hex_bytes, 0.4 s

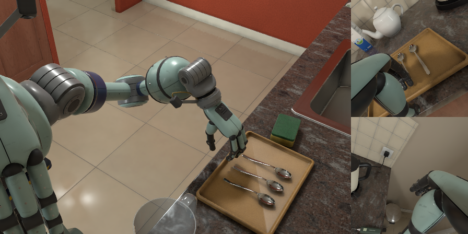R -149 346 257, 0 100 -1, 55 -1 -83, 96, tips 15 -12 123, 21 106 124, 4 106 125, -13 107 122. L 134 744 690, 0 100 0, -81 0 59, 36, tips 15 -21 125, 21 -73 125, 4 -73 125, -12 -73 122. Camera 787, 1 67 74, 100 -2 0

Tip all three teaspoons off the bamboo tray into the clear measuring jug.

8008008008008008000008008008008008008008008008008008008007E38748C981F80C8419F4800800800800800800800800800800800800
